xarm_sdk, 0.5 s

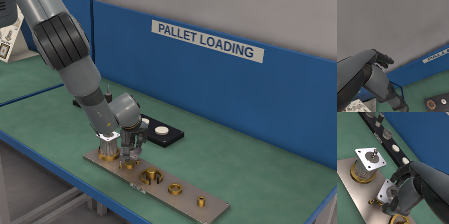R 262 -402 69, 0 0 -100, 97 23 0, 53, tips 17 10 124, 27 80 124, 6 80 124, -14 43 56. L 577 -54 647, 0 0 -100, -100 0 0, 96, tips 17 13 122, 29 -106 123, 6 -107 125, -18 -107 121. Camera -695 -1005 769, 80 40 -45, 47 -88 5
right.set_servo_cartesian([262.4, -401.8, 68.6, 179.9, 0.1, 103.1])
right.set_gripper_position(472)
right.move_thumb(16.9, 10.2, 123.6)
right.move_index(26.6, 79.8, 124.4)
right.move_middle(5.6, 80.1, 124.4)
right.move_ring(-13.5, 42.8, 56.5)
left.set_servo_cartesian([576.9, -54.0, 647.2, 180.0, 0.0, -90.0])
left.set_gripper_position(850)
left.move_thumb(16.8, 12.6, 122.0)
left.move_index(29.1, -106.0, 123.5)
left.move_middle(5.6, -106.9, 124.6)
left.move_ring(-18.0, -107.0, 121.0)

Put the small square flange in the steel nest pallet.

right.set_servo_cartesian([255.2, -399.8, 64.9, 179.9, 0.0, 103.1])
right.set_gripper_position(343)
right.move_thumb(17.7, 21.7, 122.8)
right.move_index(25.6, 73.1, 123.6)
right.move_middle(5.6, 74.6, 123.5)
right.move_ring(-13.4, 42.8, 56.4)
left.set_servo_cartesian([577.4, -53.9, 647.0, 180.0, 0.0, -90.0])
